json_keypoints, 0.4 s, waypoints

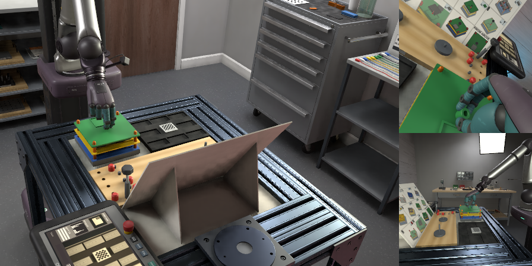R 516 -39 939, 2 -1 -100, 99 -11 2, 8, tips 14 36 124, 24 58 125, 6 61 124, -10 43 56, -22 42 51. Base. Camera 1597 -443 1643, -69 49 -53, 53 84 9
{"arm": {"points": [514.1, -38.5, 1058.9, 502.0, -37.8, 938.7, 530.3, -40.8, 939.2], "thumb": [14.3, 36.0, 124.2], "index": [24.1, 57.7, 124.8], "middle": [5.7, 61.1, 124.4], "ring": [-10.5, 42.6, 55.8], "little": [-21.9, 41.8, 51.0]}, "base": [0.0, 0.0, 0.000]}

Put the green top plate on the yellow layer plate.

{"arm": {"points": [513.7, -38.3, 1056.6, 499.7, -37.3, 936.4, 532.0, -40.8, 937.0], "thumb": [14.2, 32.6, 124.4], "index": [24.2, 61.0, 125.1], "middle": [5.7, 64.4, 124.6], "ring": [-10.7, 42.8, 55.3], "little": [-21.4, 41.8, 51.0]}, "base": [0.0, 0.1, 0.001]}
